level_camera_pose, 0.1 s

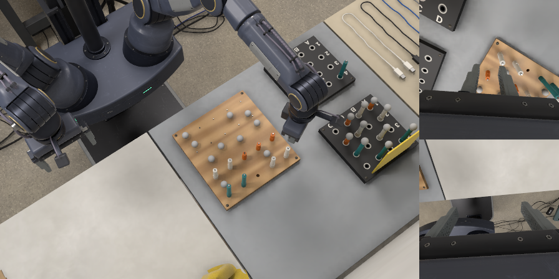R -381 1003 411, 0 100 0, -83 0 -56, 110. L 175 1139 513, 0 100 1, -50 0 -86, 32. Base. Camera 2063, -4 92 40, 100 5 0
R405751353500600500417500444110 L544785378500600501450500414032 B500500500

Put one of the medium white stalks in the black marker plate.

L540789373500600500450500414032
